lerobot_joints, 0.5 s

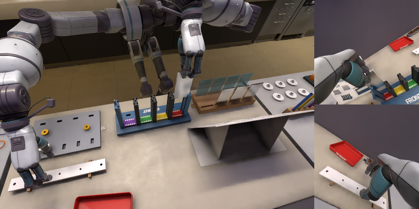R joints -11 111 41 71 101 -49 7, 821 -722 101, 3 0 -100, 98 -18 3, 59, tips 22 19 153, 30 98 155, 5 98 154. L joints 140 11 -70 90 66 -96 63, 763 -171 297, 5 -1 -100, -98 18 -6, 0, tips 22 -48 153, 30 -67 155, 6 -69 154. Torso joints 279. Camera 1136 -459 669, -57 27 -78, 41 91 2
{"right_j1.pos": -11.0, "right_j2.pos": 111.0, "right_j3.pos": 41.3, "right_j4.pos": 70.7, "right_j5.pos": 101.4, "right_j6.pos": -49.0, "right_j7.pos": 7.4, "right_grip.pos": 50, "right_thumb_x.pos": 21.6, "right_thumb_y.pos": 18.7, "right_thumb_z.pos": 153.2, "right_index_x.pos": 29.8, "right_index_y.pos": 98.0, "right_index_z.pos": 154.6, "right_middle_x.pos": 5.4, "right_middle_y.pos": 98.0, "right_middle_z.pos": 154.5, "left_j1.pos": 139.6, "left_j2.pos": 11.4, "left_j3.pos": -70.2, "left_j4.pos": 89.7, "left_j5.pos": 65.6, "left_j6.pos": -96.3, "left_j7.pos": 63.4, "left_grip.pos": 0, "left_thumb_x.pos": 22.2, "left_thumb_y.pos": -47.6, "left_thumb_z.pos": 153.4, "left_index_x.pos": 30.4, "left_index_y.pos": -67.5, "left_index_z.pos": 154.7, "left_middle_x.pos": 6.2, "left_middle_y.pos": -68.6, "left_middle_z.pos": 154.3, "t1.pos": 278.9}

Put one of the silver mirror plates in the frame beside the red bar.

{"right_j1.pos": -10.7, "right_j2.pos": 110.9, "right_j3.pos": 41.4, "right_j4.pos": 70.8, "right_j5.pos": 101.3, "right_j6.pos": -49.2, "right_j7.pos": 7.4, "right_grip.pos": 50, "right_thumb_x.pos": 21.7, "right_thumb_y.pos": 18.4, "right_thumb_z.pos": 153.2, "right_index_x.pos": 29.8, "right_index_y.pos": 98.0, "right_index_z.pos": 154.6, "right_middle_x.pos": 5.4, "right_middle_y.pos": 98.1, "right_middle_z.pos": 154.4, "left_j1.pos": 137.9, "left_j2.pos": 12.6, "left_j3.pos": -72.1, "left_j4.pos": 92.6, "left_j5.pos": 64.5, "left_j6.pos": -94.8, "left_j7.pos": 65.4, "left_grip.pos": 0, "left_thumb_x.pos": 24.8, "left_thumb_y.pos": -61.6, "left_thumb_z.pos": 149.0, "left_index_x.pos": 29.7, "left_index_y.pos": -58.0, "left_index_z.pos": 151.1, "left_middle_x.pos": 6.5, "left_middle_y.pos": -64.9, "left_middle_z.pos": 152.3, "t1.pos": 276.7}
